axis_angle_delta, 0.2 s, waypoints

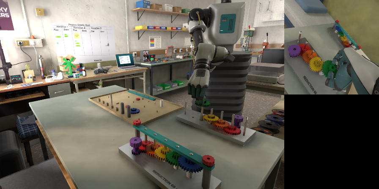R 593 -215 916, 2 3 -100, 95 -32 1, 12, tips 16 27 106, 17 65 108, 6 44 67, -10 42 60, -22 40 55. Base. Camera 1265 -348 1160, -94 -16 -30, -16 99 -3

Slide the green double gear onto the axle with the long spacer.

position: 0.1 0.0 -0.2; rotation: 0.42 -0.91 0.03 0.1; gripper: 1.0; thumb: 0.0 0.1 -0.1; index: 0.0 -0.3 -0.1; middle: 0.0 0.0 0.0; ring: 0.0 0.0 -0.1; little: 0.0 0.0 0.0
base: 0.0 0.0 0.0
